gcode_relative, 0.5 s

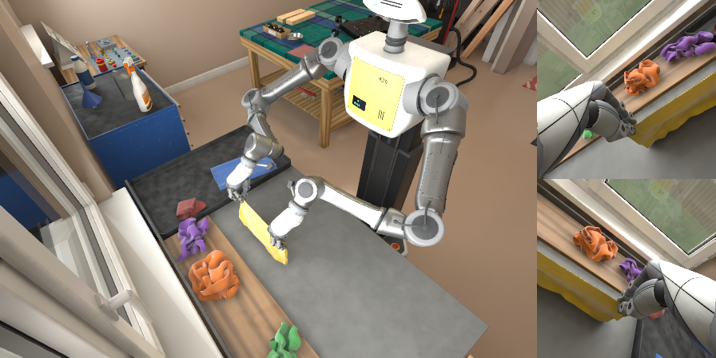R 648 -134 141, 3 0 -100, 100 1 3, 0, tips 17 41 135, 25 54 135, 6 54 137, -11 52 132. L 648 117 143, 3 0 -100, -100 0 -3, 0, tips 17 -40 135, 26 -52 135, 7 -53 136, -11 -51 131. Base. Camera 974 611 1061, -37 -59 -72, -81 58 -7

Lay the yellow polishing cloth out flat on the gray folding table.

T1 G91 G1 X-36.1 Y-0.4 Z-14.2 A0.0 B-3.8 C0.1 S0.0
T2 G91 G1 X-36.0 Y0.1 Z-16.4 A0.0 B-3.9 C0.1 S0.0
